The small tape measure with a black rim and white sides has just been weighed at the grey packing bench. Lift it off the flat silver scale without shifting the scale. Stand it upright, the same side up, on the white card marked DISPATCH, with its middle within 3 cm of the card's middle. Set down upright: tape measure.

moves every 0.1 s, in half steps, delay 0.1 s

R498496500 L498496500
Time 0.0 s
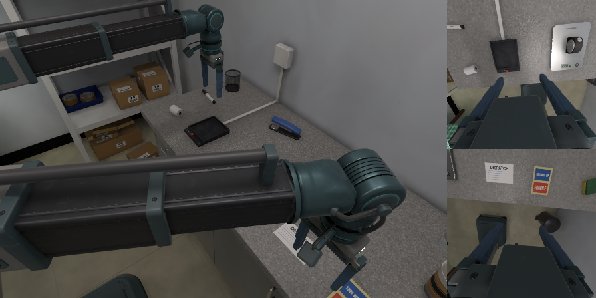C544 R542631300500600500557500418080e516568296 L487631455500600500557500418080e467568441

R495496514502500496500 L487496507502498498500
R489496535507500491500 L472496522506496495500
R479494564511500485500 L451496538511492491500
R472490590514500479500 L431494553513490487500
R471486604516500475500 L419492559517488485500
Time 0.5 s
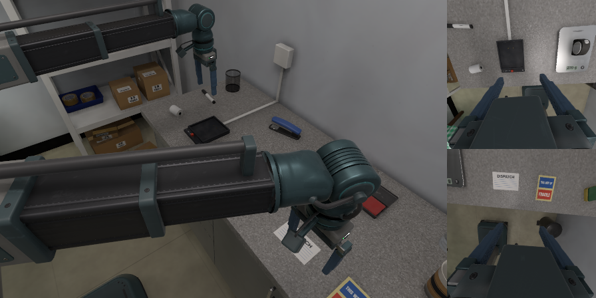C544 R539630312510599507557500418080e507568303 L478630463505600506561502421080e455568443

R471482608518500473500 L415488559519486484500
R473480606518500473500 L413486553519486484500
R471476604518498473500 L411484551519486484500
R471472604518498473500 L410482549519486484500
R471468604518500473500 L408480545519486484500
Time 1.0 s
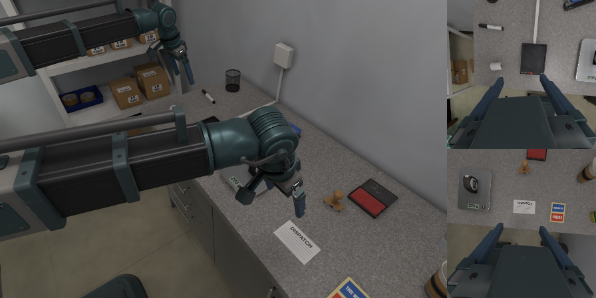C544 R531625340533592523557500418080e487568317 L456628477518595525571505430080e427568443

R473466604518500475500 L408476541519486484500
R471464602518500475500 L407474536521486484500
R471460602518498475500 L405470530521486484500
R472456600518498475500 L406468524522484482500
R474454598518500475500 L406466518522484482500
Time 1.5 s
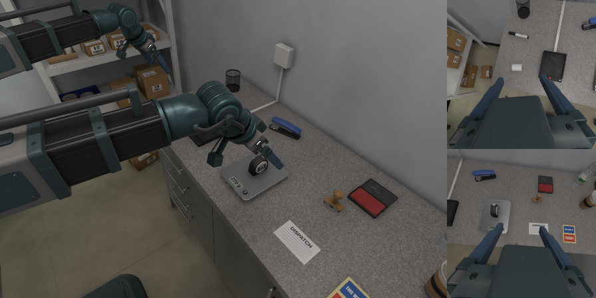C544 R525618365550579535558500418080e473568329 L434622485526587542579506439080e405568440

R472452598518500475500 L405462514522484482500
R472450598518498475500 L403460510522484482500
R472448596518498475500 L403458504522484482500
R475452586516500477500 L416460497519486484500
R478458570514500481500 L430466494517488487500
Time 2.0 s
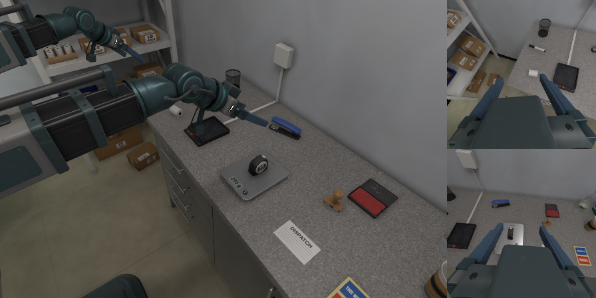C544 R517605393566559547558500418080e457568346 L408612488533571563588501453080e376568426

R484468551509498487500 L448472496513492491500
R489476533507498491500 L464480495509494493500
R495484518504500494500 L480488494504496496500
hold
L498496498
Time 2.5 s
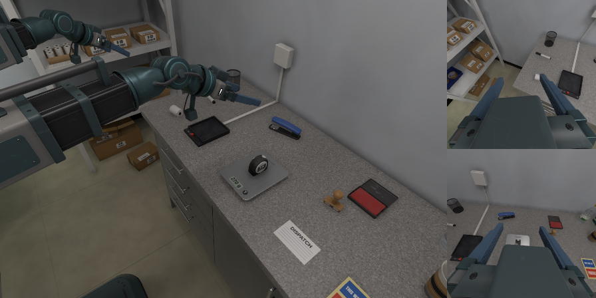C544 R514600401570551550558500418080e453568352 L399608487533565569590500457080e368568421

hold
hold
hold
L498496498
R498496496 L498496496
R499496494
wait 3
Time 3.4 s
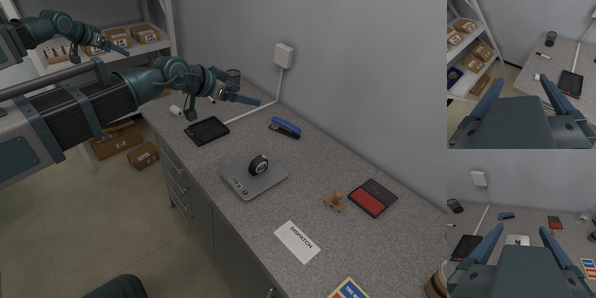C544 R514600401570551550558500418080e453568351 L399608487533564569590500457080e368568421

R498500498 L498498498
R498504498e500508500 L498504498e500508498
R498512498e500516500 L498512498e500516498
R498522498e500526500 L498522498e500526498
R500532498e500534500 L498530498e500534498
R500540498e502540500 L498538498e500540500
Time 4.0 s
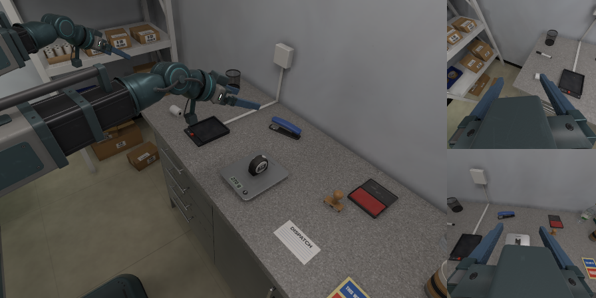C544 R514605401570551550558500418080e453572351 L399613487533565569590500457080e368572421

R498546498e502544502 L500546498e502544502
R498552498e502546502 L500552498e502546504
R498554498e504546502 L498552498e502546504
R500550498e502546502 L498550498e500546502
R498550498e502546500 L498550498504500498500e500546500
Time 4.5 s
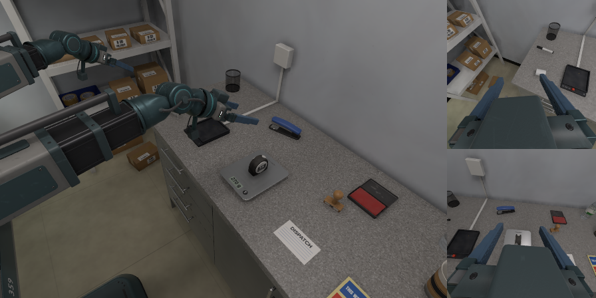C544 R515618401569552549558500418080e454585352 L399626487532566568590500457080e369585421

R498548498e500546500 L498548498e500546500
R498550498e500546500 L498550498e500546500
R498548498e500546500 L498550498e502546500
R498548498e500546500 L500550498e502546500
R498548498e500546500 L500550498e500546500
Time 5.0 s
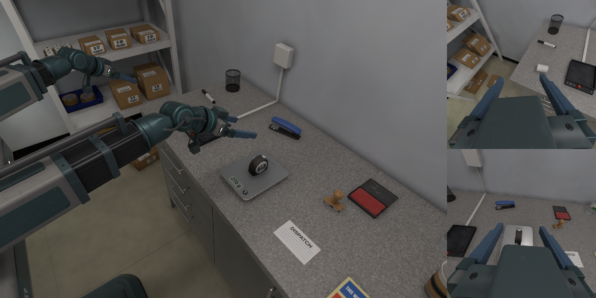C544 R514630401569552549558500418080e453597352 L399639487532566568590500457080e369597421

R498550498e502546500 L498550498e500546500
R500550498e502546500 L498550498e500546500
R500548498e502546500 L498550498e500546500
R498548498e500546500 L500550498e500546500
R498548498e500546500 L498550498e500546500
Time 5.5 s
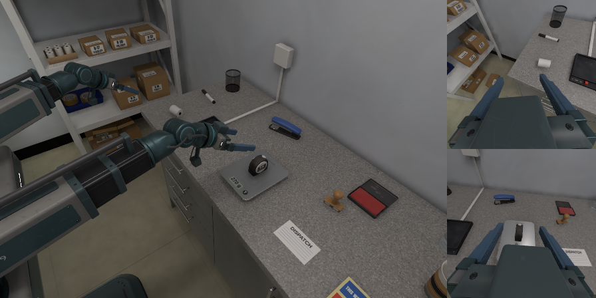C544 R515642401569553549558500418080e454607352 L399650487532566568590500457080e369607422

R498548498e500546500 L498548498e500546500
R500548498e500546500 L498548498e500546500
R498548498e502546500 L500550498e502546500
R498550498e502546500 L500550498e502546502
R498550498e500546500 L498550498e500546502
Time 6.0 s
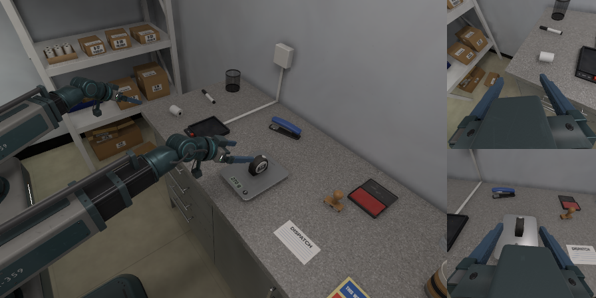C544 R514655401569553549558500418080e453622352 L399664487532566568590500457080e369622421

R500548498e502546500 L498548498e500546500
R500548498e500546500 L498548498e500546500
R498548498e500546500 L500550498e502546502
R498548500e500546500 L500550498e502546502
R498544500e500546500 L498546498e500546500
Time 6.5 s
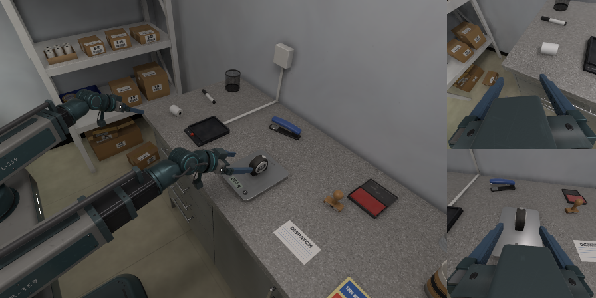C544 R514667401569553549558500418080e454632352 L399675487532566568590500457080e369632421

R500538498e498546498 L498540498e498546496
R498530498e496540498 L498530498e498540496
R498520498e498526498 L500520498e500526498
R498508498e500512500 L500508498e500512500
hold
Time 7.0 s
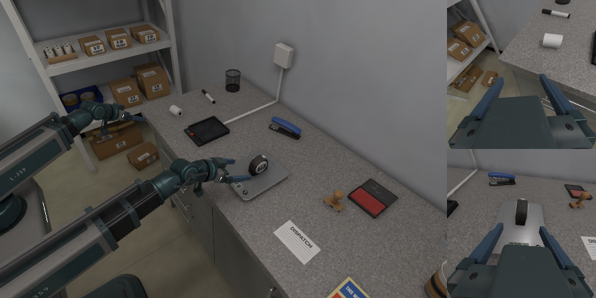C544 R514675401570551550558500418080e453643351 L399684487533564569590500457080e368643421

hold
R513504507498500502500
R529512518496500506500 L498498500
R544520532493502509500
R551526536493504513500
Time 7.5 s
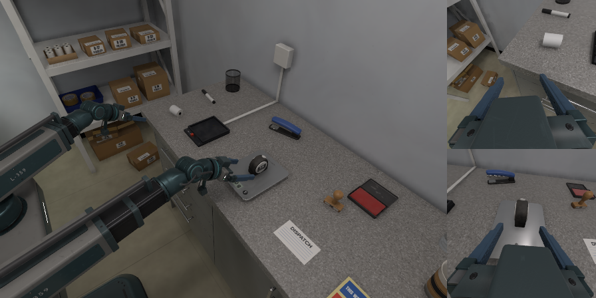C544 R520678404568555548558500418080e459643356 L399684487533564569590500457080e368643421

R557528541491506513500
R557526539491504513500
R548522532493502511500
R536516523495502510500
R523510514496500506500
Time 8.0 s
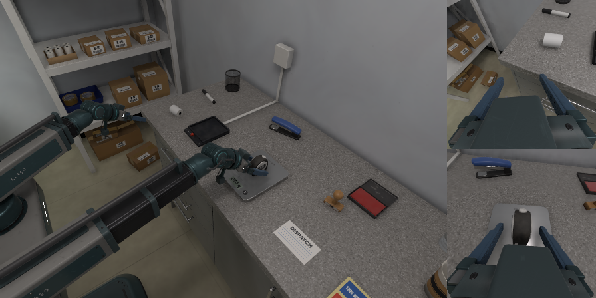C544 R532684414563565542555500417080e473643368 L399684487533564569590500457080e368643421

R513504507498500504500
R506500502
hold
hold
hold
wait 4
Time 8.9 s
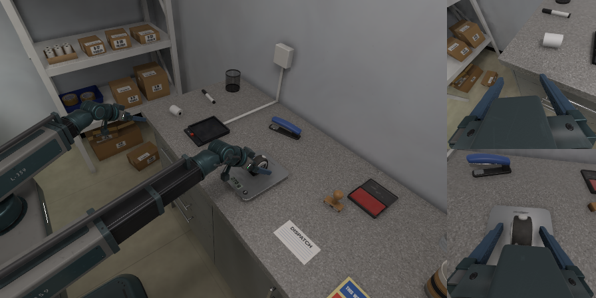C544 R535686415562568540555500416080e478643372 L399684487533564569590500457080e368643421

R498498498500500500460
R498498498500500500460
R498496500500500500460
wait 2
R498498498500500500460
R498498498500500500460
R500496498500500500462
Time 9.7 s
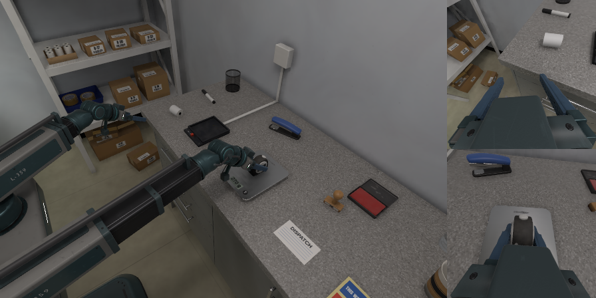C544 R535686416562568540555500416032e478643372 L399684487533564569590500457080e368643421

hold
hold
R498492496502500498500
R500484494505500492500
R506472478507502487500
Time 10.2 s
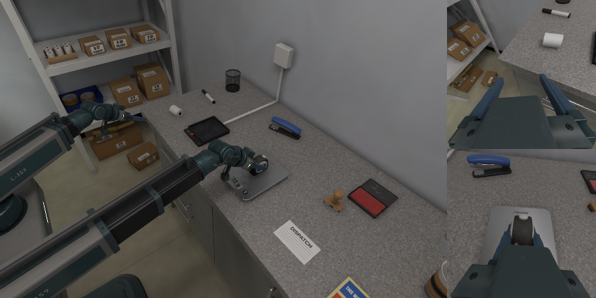C544 R535685415563566541555500416032e478643372 L399684487533564569590500457080e368643421

R516464455511504483500
R524460430511506483500
R532466408509508485500
R535474397507510489500
R537482393505510492500
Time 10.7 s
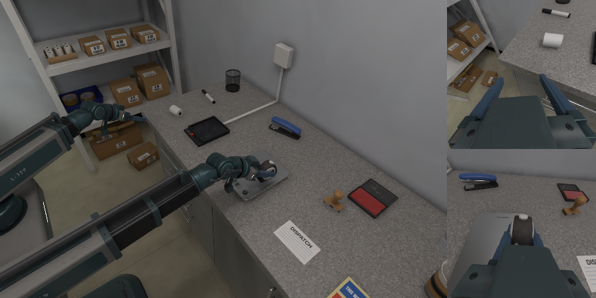C544 R542677397573554542550500413032e477643354 L399684487533564569590500457080e368643421

R537488391502510496500
R535494391500510498500
R533500390498510500500
R533504392498510504500
R533510392498510506500
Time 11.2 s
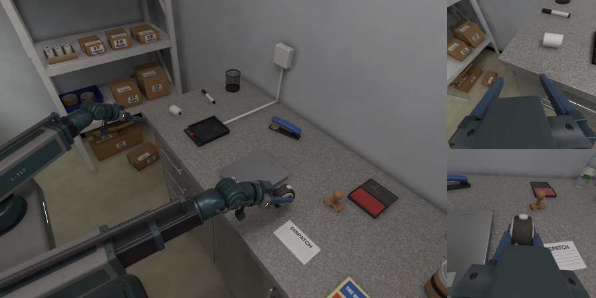C544 R551676372577553536543500410032e481643338 L399684487533564569590500457080e368643421

R533516392495510510500
R528524404493510513500
R520530425493508517500
R510530455495504518500 L498498498
R502522478495502514500
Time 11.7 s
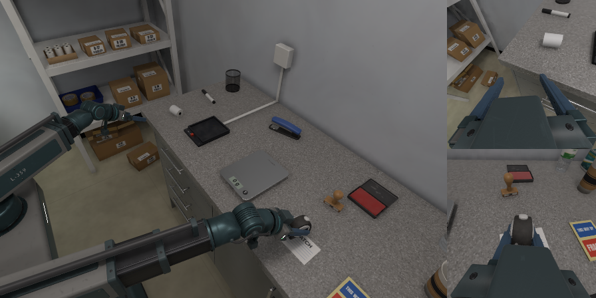C544 R559684348572564528536500407032e491643321 L399684487533564569590500457080e368643421

R499512492497502508500
R498504496498502504500
R498498498
hold
hold
hold
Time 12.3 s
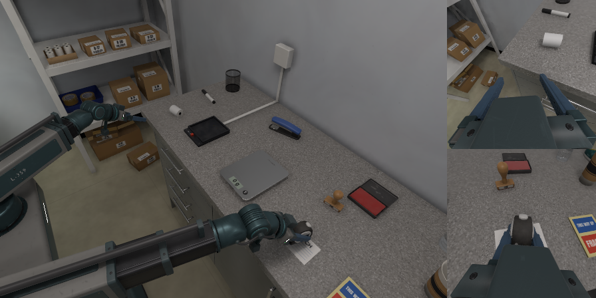C544 R559686347569567526535500406032e492643321 L399684487533564569590500457080e368643421

R498498498
L498500500
R498500500 L498502500
R496504500 L498504498
R496504500 L498506498
R498504498 L498506498
R498504498 L498506500
